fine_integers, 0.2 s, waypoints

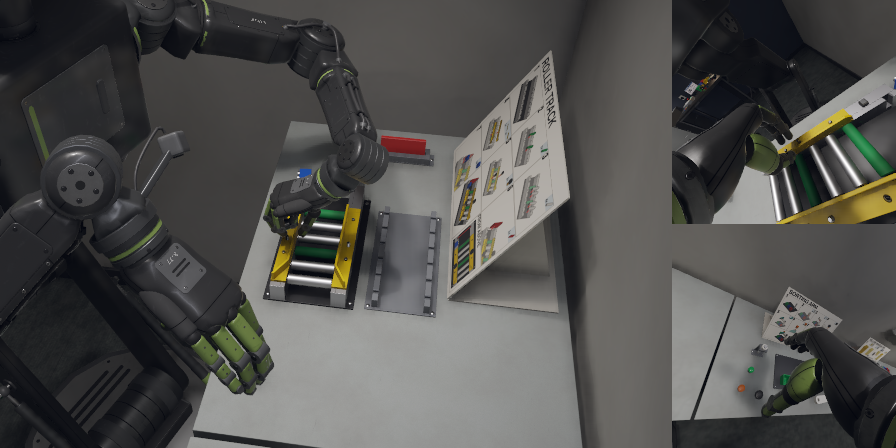R 487 -229 373, 0 0 -100, 100 0 0, 96, tips 15 -12 123, 21 106 124, 4 106 125, -13 107 122, -28 104 102. L 317 206 84, -8 -3 -100, 95 31 -8, 16, tips 15 -30 124, 24 -62 125, 6 -62 125, -10 -42 59, -22 -41 54. Base. Camera 807 -580 991, -33 64 -70, 88 47 1
48724,-22896,37306,-22201,-22206,23,9600,1495,-1194,12309,2111,10564,12424,395,10617,12530,-1255,10667,12163,-2815,10435,10223,31745,20585,8393,-18106,-25096,1036,1650,1523,-3009,12434,2390,-6166,12514,647,-6151,12542,-969,-4158,5915,-2189,-4133,5364,0,0,0

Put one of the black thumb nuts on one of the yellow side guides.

48731,-22966,37293,-22206,-22210,10,9600,1493,-1193,12310,2112,10562,12425,393,10616,12531,-1256,10666,12164,-2816,10434,10224,32851,16317,9401,-16181,-26538,833,2099,1516,-2871,12467,2394,-6439,12548,646,-6470,12548,-973,-4173,6111,-2129,-4007,5716,-1,-8,-1
